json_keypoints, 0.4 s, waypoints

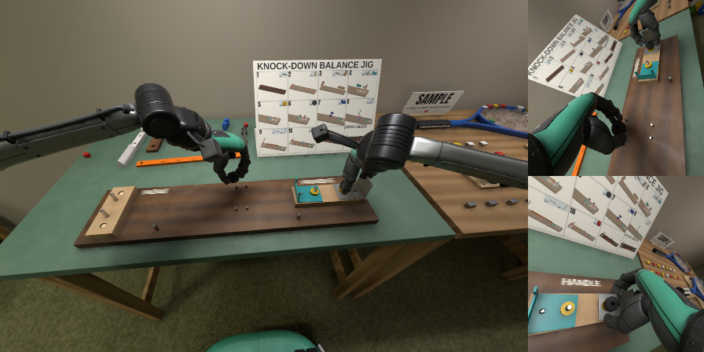R 450 -252 82, 0 0 -100, 85 -52 0, 42, tips 15 18 125, 24 75 126, 6 75 126, -10 40 66, -21 39 59. L 472 34 107, 0 1 -100, -64 77 1, 23, tips 16 -27 125, 24 -64 125, 7 -66 126, -10 -41 61, -21 -40 56. Base. Head -5 38. Camera 145 -8 436, 69 -7 -72, -9 -100 1
{"right": {"points": [450.0, -251.7, 202.4, 423.7, -236.1, 82.3, 476.7, -268.4, 82.5], "thumb": [15.3, 18.2, 124.7], "index": [24.1, 75.1, 125.6], "middle": [6.4, 75.5, 125.6], "ring": [-9.9, 40.3, 66.2], "little": [-21.0, 39.3, 59.4]}, "left": {"points": [472.1, 33.0, 227.3, 457.6, 50.2, 107.5, 485.4, 17.0, 107.2], "thumb": [15.6, -27.0, 124.5], "index": [24.0, -64.2, 125.5], "middle": [6.7, -66.3, 125.8], "ring": [-9.9, -41.4, 61.4], "little": [-21.4, -39.6, 55.7]}, "base": [0.0, 0.0, 0.000], "head": [-0.088, 0.662]}

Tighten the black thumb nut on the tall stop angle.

{"right": {"points": [449.8, -252.3, 212.6, 419.5, -249.9, 92.4, 481.7, -255.0, 92.8], "thumb": [15.5, 17.7, 124.7], "index": [24.0, 74.5, 125.6], "middle": [6.4, 75.5, 125.5], "ring": [-9.9, 40.5, 65.9], "little": [-21.2, 39.4, 58.9]}, "left": {"points": [471.9, 33.2, 227.4, 462.4, 44.5, 107.5, 480.4, 23.1, 107.3], "thumb": [15.6, -31.2, 123.6], "index": [23.7, -63.0, 125.2], "middle": [6.6, -63.4, 124.8], "ring": [-10.0, -41.5, 60.8], "little": [-21.2, -39.5, 55.8]}, "base": [0.1, 0.2, 0.000]}
